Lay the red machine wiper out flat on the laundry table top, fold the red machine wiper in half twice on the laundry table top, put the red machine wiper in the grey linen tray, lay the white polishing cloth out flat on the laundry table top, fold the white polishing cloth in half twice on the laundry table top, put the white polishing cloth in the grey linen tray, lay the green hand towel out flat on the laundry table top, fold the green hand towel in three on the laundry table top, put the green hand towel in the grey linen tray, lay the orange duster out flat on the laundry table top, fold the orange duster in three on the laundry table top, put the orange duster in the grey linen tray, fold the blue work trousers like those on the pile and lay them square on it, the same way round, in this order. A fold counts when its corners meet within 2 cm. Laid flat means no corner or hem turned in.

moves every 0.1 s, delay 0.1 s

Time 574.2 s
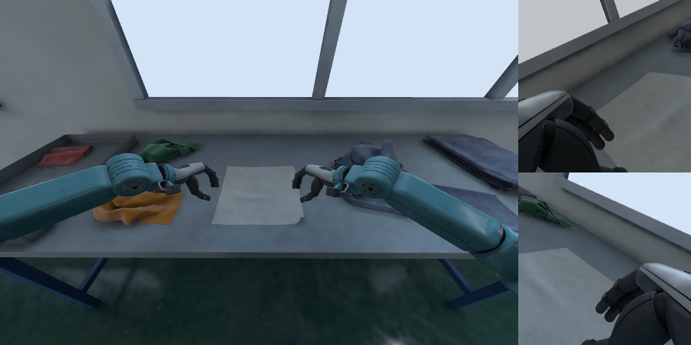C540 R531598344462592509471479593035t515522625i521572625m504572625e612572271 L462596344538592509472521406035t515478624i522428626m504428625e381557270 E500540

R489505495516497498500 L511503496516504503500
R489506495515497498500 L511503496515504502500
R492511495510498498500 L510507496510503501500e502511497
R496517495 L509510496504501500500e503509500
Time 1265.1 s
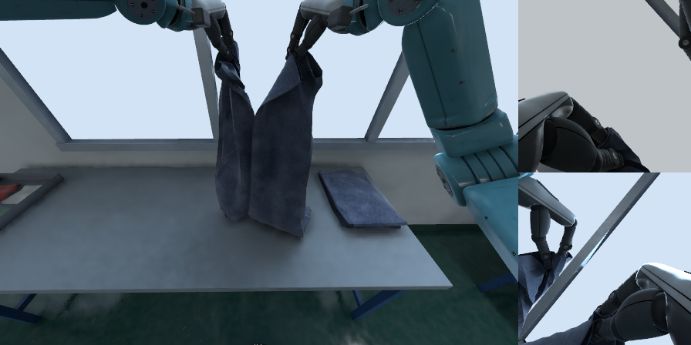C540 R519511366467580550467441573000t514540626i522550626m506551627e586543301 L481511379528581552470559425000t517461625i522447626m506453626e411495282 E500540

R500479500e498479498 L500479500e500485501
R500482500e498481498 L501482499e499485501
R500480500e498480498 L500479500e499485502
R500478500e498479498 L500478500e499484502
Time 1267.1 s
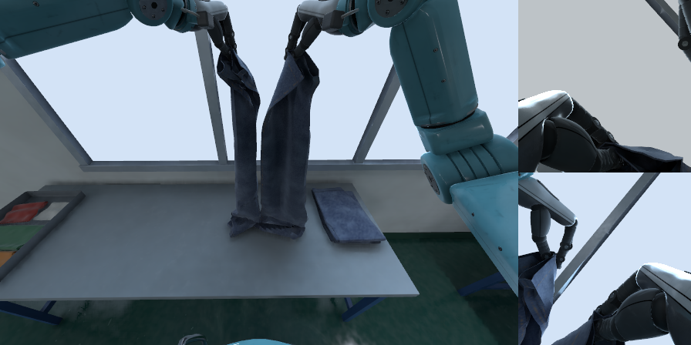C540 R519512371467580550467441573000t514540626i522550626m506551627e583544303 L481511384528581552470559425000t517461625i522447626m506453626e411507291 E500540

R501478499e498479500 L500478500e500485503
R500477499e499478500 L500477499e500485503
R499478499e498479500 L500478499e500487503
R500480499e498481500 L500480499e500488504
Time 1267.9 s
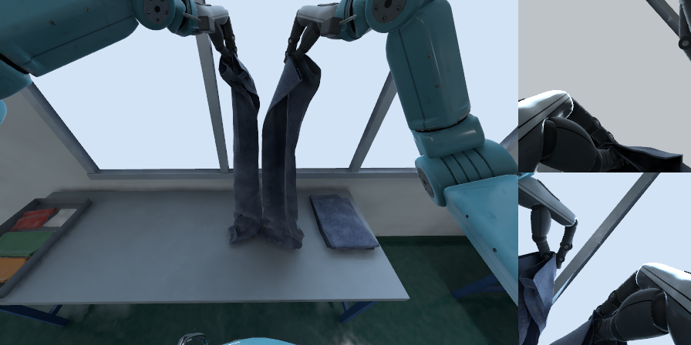C540 R519514372467580550467441573000t514540626i522550626m506551627e582545303 L481513385528581551470558425000t517461625i522447626m506453626e410513295 E500540

Le500505503
L500497500
hold
L500498499
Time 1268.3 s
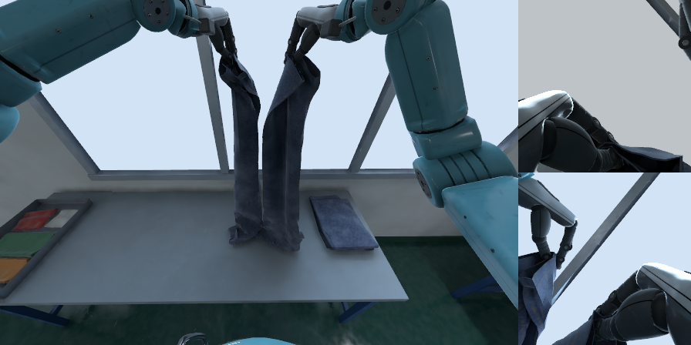C540 R519514372467580550467441574000t514540626i522550626m506551627e581546303 L481514385528581551470558425000t517461625i522447626m506453626e410516296 E500540

hold
hold
hold
hold
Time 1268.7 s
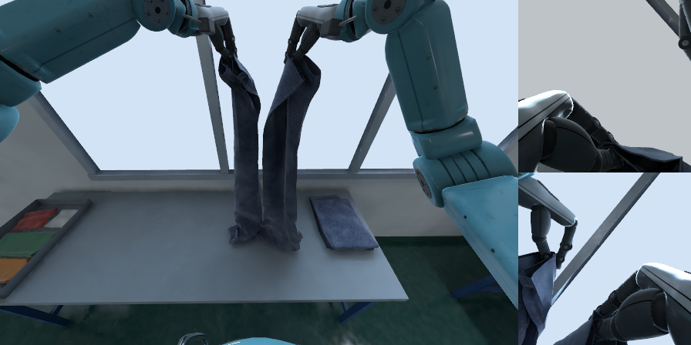C540 R519514372467580550467441574000t514540626i522550626m506551627e581546304 L481513385528581551470558425000t517461625i522447626m506453626e410515296 E500540

hold
hold
hold
hold
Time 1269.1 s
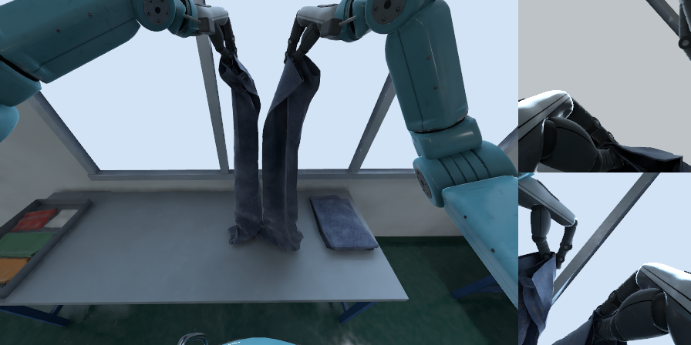C540 R519514372467580550467441574000t514540626i522550626m506551627e581546304 L481513385528581551470558425000t517461625i522447626m506453626e410515296 E500540

hold
hold
hold
hold
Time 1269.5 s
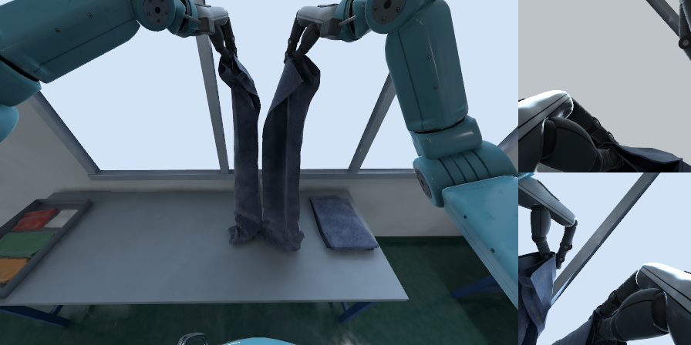C540 R519514372467580550467441574000t514540626i522550626m506551627e581546304 L481513385528581551470558425000t517461625i522447626m506453626e410515296 E500540

hold
hold
hold
hold
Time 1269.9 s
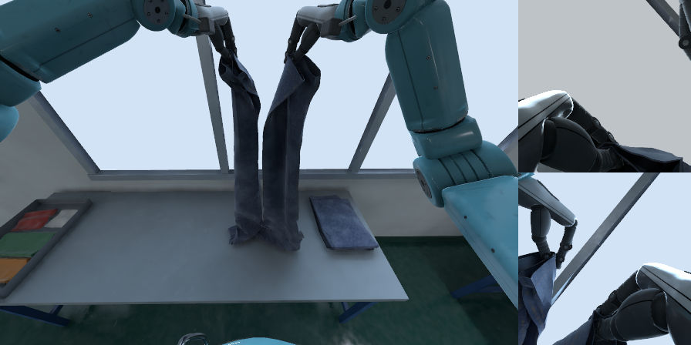C540 R519514372467580550467441574000t514540626i522550626m506551627e581546304 L481513385528581551470558425000t517461625i522447626m506453626e410515296 E500540

hold
hold
hold
hold
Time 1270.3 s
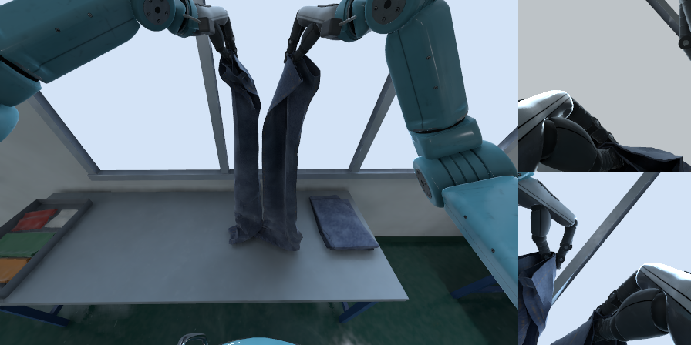C540 R519514372467580550467441574000t514540626i522550626m506551627e581546304 L481513385528581551470558425000t517461625i522447626m506453626e410515296 E500540

hold
hold
hold
hold
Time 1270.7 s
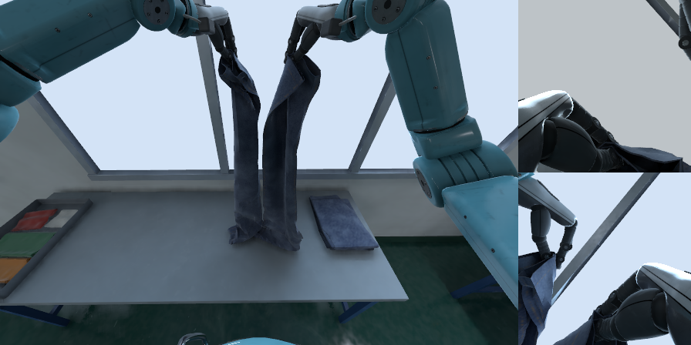C540 R519514372467580550467441574000t514540626i522550626m506551627e581546304 L481513385528581551470558425000t517461625i522447626m506453626e410515296 E500540

hold
hold
hold
hold
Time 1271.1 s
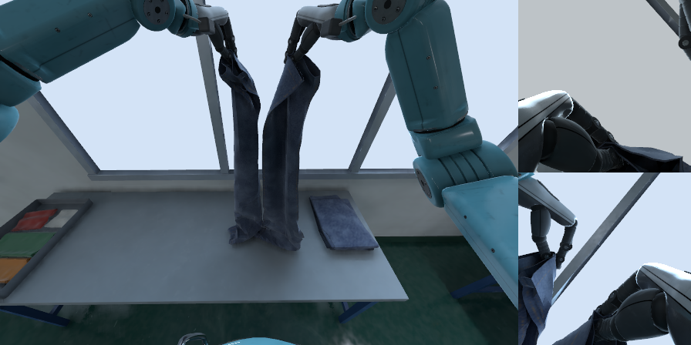C540 R519514372467580550467441574000t514540626i522550626m506551627e581546304 L481513385528581551470558425000t517461625i522447626m506453626e410515296 E500540

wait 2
R500498499
R500494499e497496501 L500494499e502507505
R500487499e495490501 L500486499e505509509
R500479499e494483501 L500478499e507505510
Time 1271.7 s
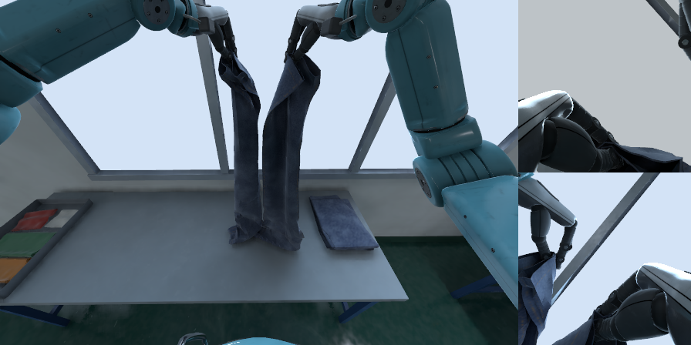C540 R519514372467580550467441574000t514540626i522550626m506551627e580545304 L481513385528581551470558425000t517461625i522447626m506453626e411519298 E500540

R500473499e493478502 L500473499e510499509
R500474499e494478501 L500474499e509495507
R500476499e496479501 L500477499e508493506
R500476499e496478501 L500476500e509492506
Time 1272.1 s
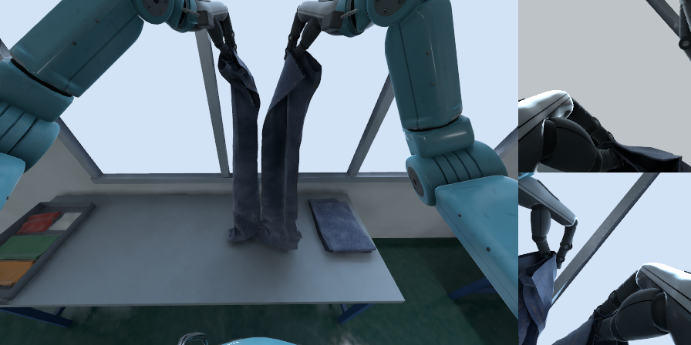C540 R519512372467580549467441574000t514540626i522550626m506551627e578546304 L481512385528581551470558425000t517461625i522447626m506453626e414526301 E500540

R500477499e496479500 L501477500e510493505
R500484499e498485500 L500483499e508496505
R500492499e498493500 Le507504504
hold
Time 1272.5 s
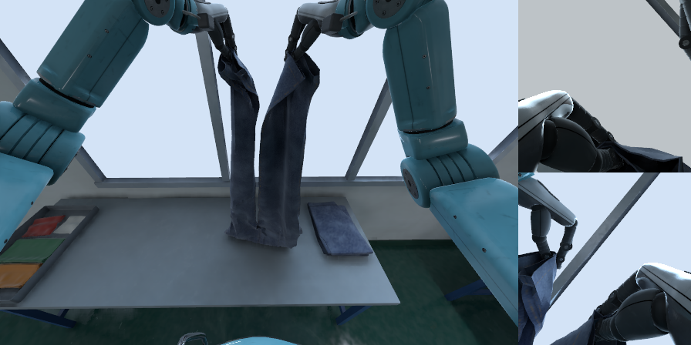C540 R519514372467580550467441573000t514540626i522550626m506551627e577548304 L481513385528581551470558425000t517461625i522447626m506453626e419534303 E500540

hold
L500498500
hold
hold
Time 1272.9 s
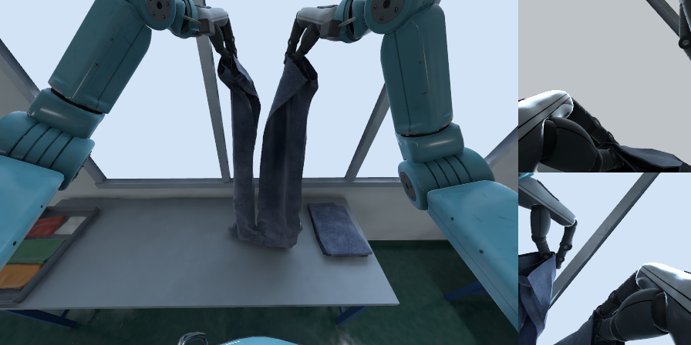C540 R519514372467580549467441574000t514540626i522550626m506551627e577549304 L481514385528581551470558425000t517461625i522447626m506453626e419535303 E500540

hold
hold
hold
hold
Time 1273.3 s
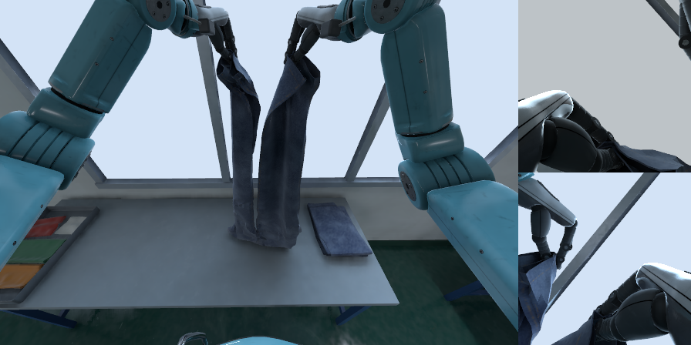C540 R519514372467580550467441574000t514540626i522550626m506551627e577549305 L481514385528581551470558425000t517461625i522447626m506453626e419535304 E500540

hold
hold
hold
hold
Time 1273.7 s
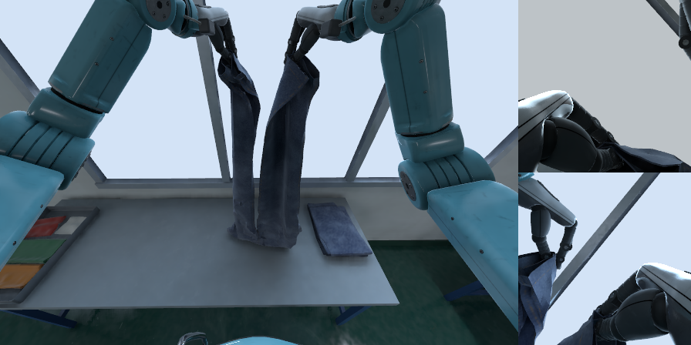C540 R519514372467580550467441574000t514540626i522550626m506551627e577549304 L481514385528581551470558425000t517461625i522447626m506453626e419535304 E500540

hold
hold
hold
hold
